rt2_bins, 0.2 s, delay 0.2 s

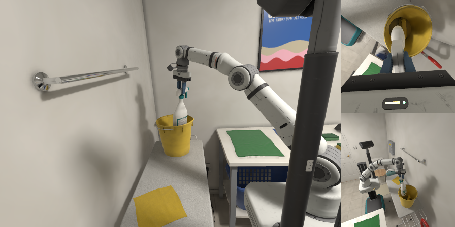R 517 485 1317, 11 12 -99, 68 72 17, 24. Camera -470 416 1492, 94 14 -30, 12 -99 -9

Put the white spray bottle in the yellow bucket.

0 134 135 96 121 136 128 255
